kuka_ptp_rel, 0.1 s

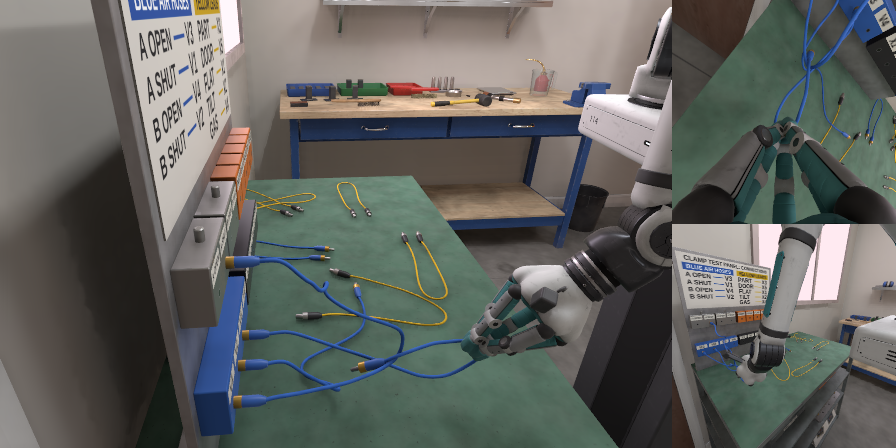R joints -56 49 117 76 -39 76, 469 343 114, 69 -6 -72, -16 -98 -7, 0, tips 0 -6 149, 9 -4 152, 6 6 151, -2 5 150, -8 -3 151. Torso joints 850. Base. Camera 662 797 520, 0 -90 -45, -100 -1 1

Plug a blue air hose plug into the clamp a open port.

PTP_REL {A1 0.36, A2 1.02, A3 -0.12, A4 -0.46, A5 0.52, A6 0.29}
GRIP(57.0)
